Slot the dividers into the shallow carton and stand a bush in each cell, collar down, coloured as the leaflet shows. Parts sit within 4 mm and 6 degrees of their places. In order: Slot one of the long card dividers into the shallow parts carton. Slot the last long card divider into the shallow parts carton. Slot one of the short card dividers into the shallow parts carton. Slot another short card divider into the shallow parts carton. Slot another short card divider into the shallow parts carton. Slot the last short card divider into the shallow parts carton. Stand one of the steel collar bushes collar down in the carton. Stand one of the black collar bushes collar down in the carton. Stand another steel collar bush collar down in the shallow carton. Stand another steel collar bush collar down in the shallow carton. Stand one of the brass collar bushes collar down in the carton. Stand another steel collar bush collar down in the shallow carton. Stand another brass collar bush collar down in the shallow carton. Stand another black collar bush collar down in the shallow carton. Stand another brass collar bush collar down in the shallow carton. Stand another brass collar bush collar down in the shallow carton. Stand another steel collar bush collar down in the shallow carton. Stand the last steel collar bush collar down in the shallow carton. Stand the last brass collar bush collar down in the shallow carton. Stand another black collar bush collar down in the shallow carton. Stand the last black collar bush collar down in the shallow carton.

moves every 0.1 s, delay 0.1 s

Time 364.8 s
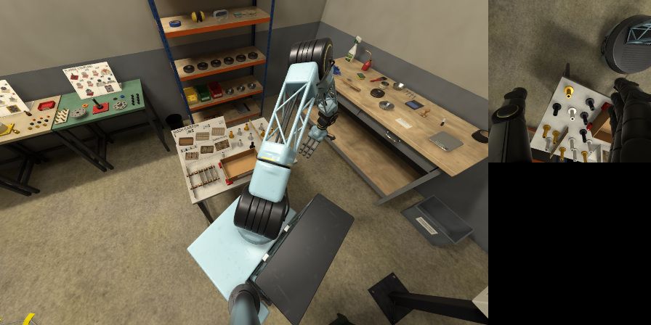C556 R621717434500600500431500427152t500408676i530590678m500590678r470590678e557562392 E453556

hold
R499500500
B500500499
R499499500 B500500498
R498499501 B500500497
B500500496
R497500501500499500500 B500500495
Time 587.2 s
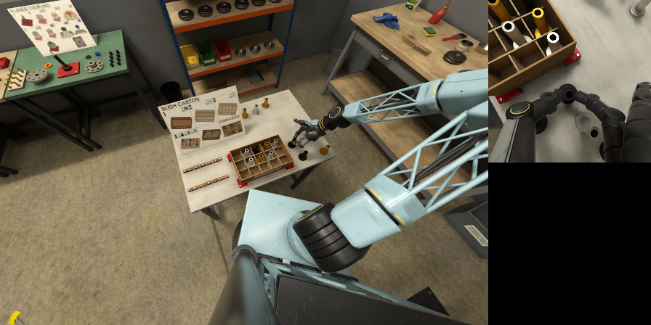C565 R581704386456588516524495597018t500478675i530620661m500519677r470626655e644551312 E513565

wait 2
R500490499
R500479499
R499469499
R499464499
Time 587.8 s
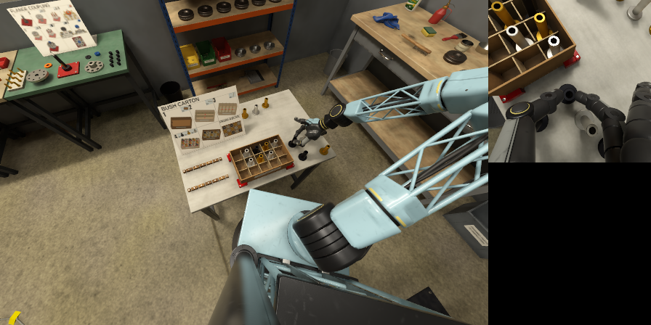C565 R581698386456588516524495597018t500478675i530620661m500519677r470627655e642545308 E513565

R498462498
R495464497
R486471496500501501500
R477480494500502501500
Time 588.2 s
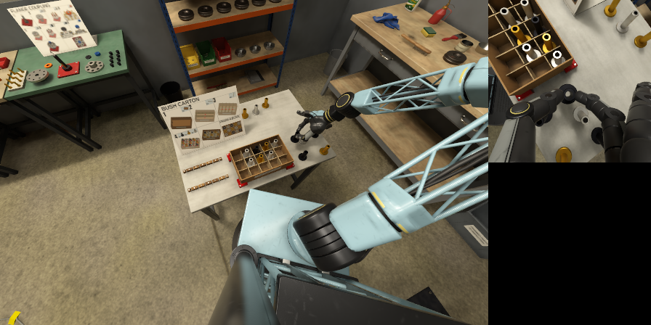C565 R579683385456588516524494597018t500478675i530620661m500519677r470627655e637535300 E513565

R470486491500503500500
R465490489500503500500
R463492488
R463494488500501501500
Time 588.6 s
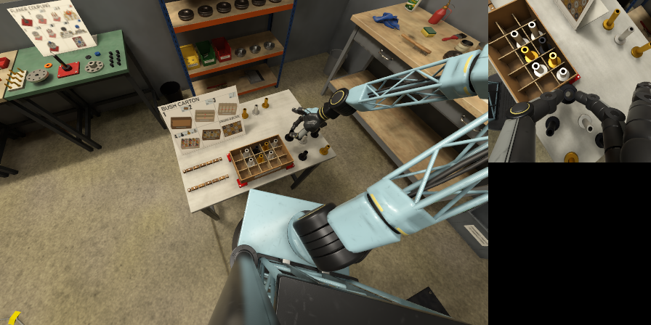C565 R566677381457588518528494596018t500478675i530620661m500519677r470627655e628528300 E513565

R464494488500502501500
R464493488
R463494488500501500500
R464496489500501500500
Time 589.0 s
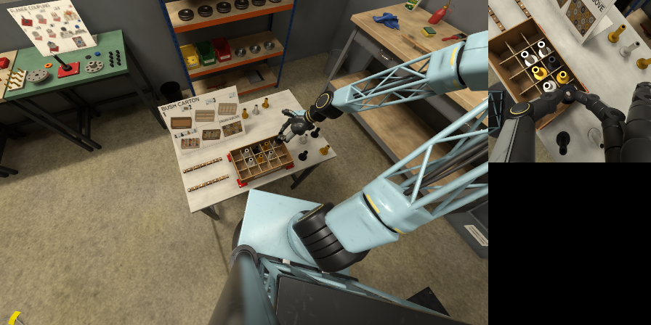C565 R550675376457588519530494595018t500478675i530620661m500519677r470627655e618523303 E513565

R464498490500502501500
R464498489
R463499489500501500500
R463500488500502500500
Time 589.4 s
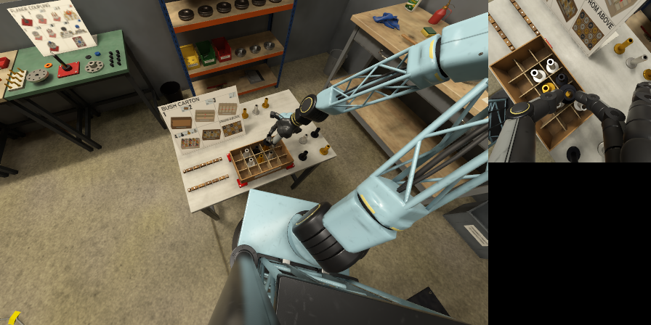C565 R534674372457588520533494594018t500478675i530620661m500519677r470627655e607519307 E513565

R463500488
R465499487500501501500
R465500487500502500500
R464501488500502500500
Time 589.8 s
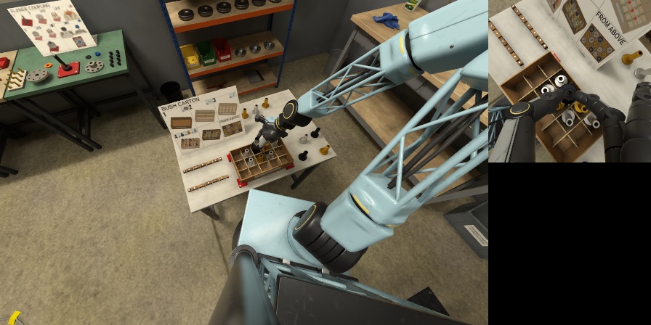C565 R519674367458588521535495593018t500478675i530620661m500519677r470627655e594516311 E513565

R463502487500502500500
R465503487500502501500
R468507488500502501500
R472513490500503500500
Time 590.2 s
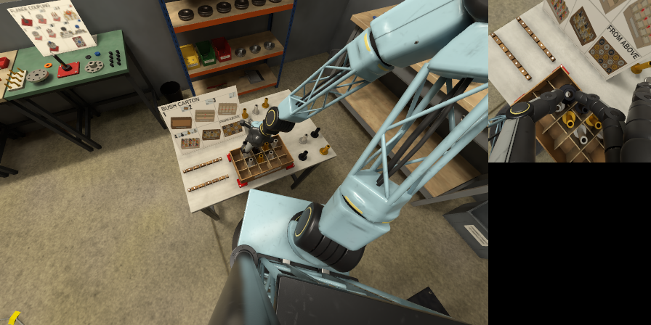C565 R503676362458588522538495592018t500478675i530620661m500519677r470627655e581515317 E513565

R482523493
R493530497
R501527501
R501517502
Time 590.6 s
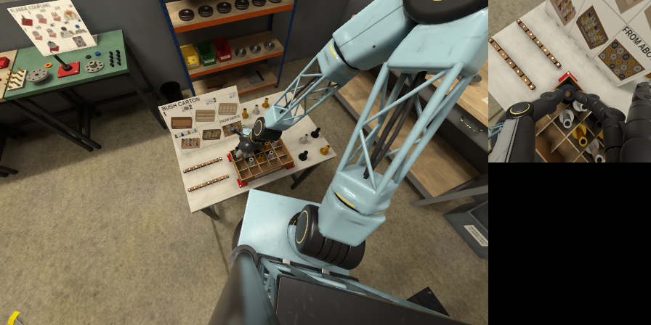C565 R497687359459588523540495591018t500478675i530620661m500519677r470627655e575523329 E513565

R500508500
R500503500
hold
hold
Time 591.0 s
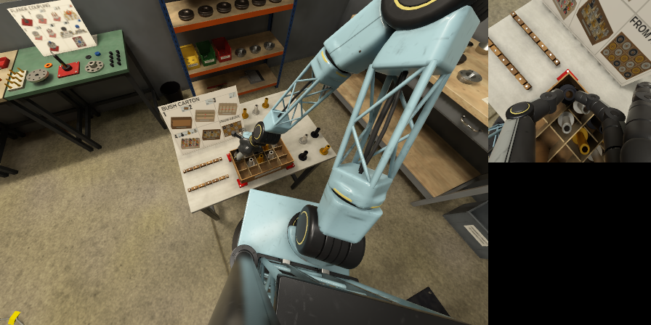C565 R497690360459588523540495591018t500478675i530620661m500519677r470627655e574525332 E513565

hold
R498500502
R495501503
R496502502
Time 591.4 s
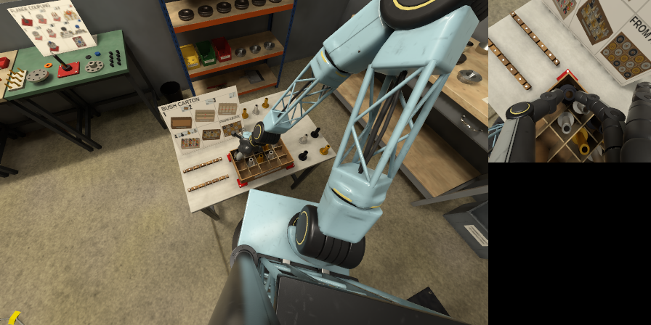C565 R496691361459588523540495591018t500478675i530620661m500519677r470627655e573526333 E513565

R498502501
R500505500
R500509500
R500512500
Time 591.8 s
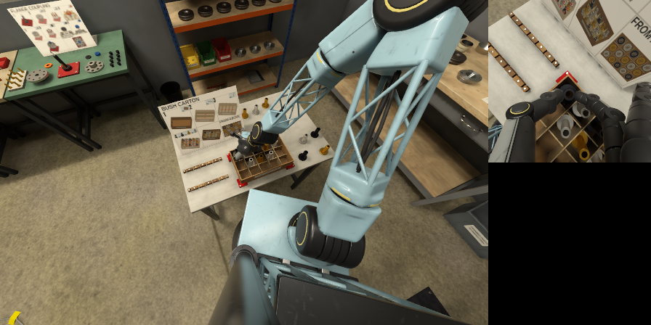C565 R495693361459588523540495591018t500478675i530620661m500519677r470627655e573528336 E513565

R501512500
R501510500
R500507500
R499504500
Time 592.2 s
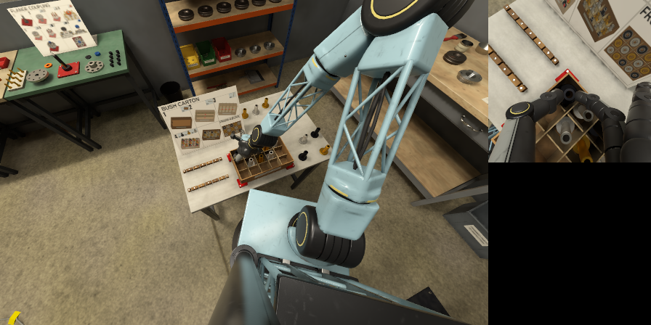C565 R495698361459588523540495591018t500478675i530620661m500519677r470627655e573532341 E513565

R500502499
hold
hold
hold
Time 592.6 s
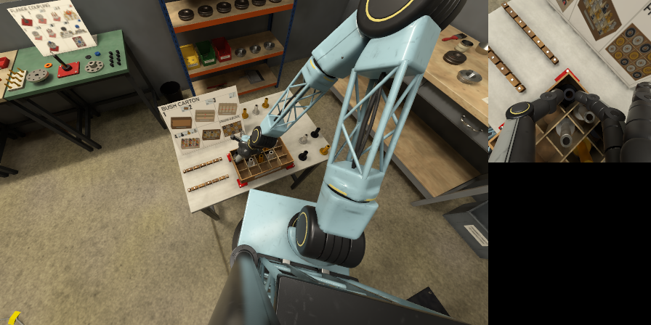C565 R495699361459588523540495591018t500478675i530620661m500519677r470627655e573533342 E513565

R500502499e502504503
R500505498e503507506
R501506498
R501506499
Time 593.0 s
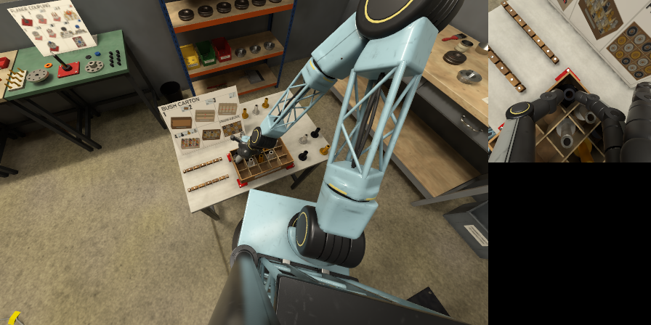C565 R495700361459588523540495591018t500478675i530620661m500519677r470627655e574535344 E513565

R500504499
R500502500
hold
hold
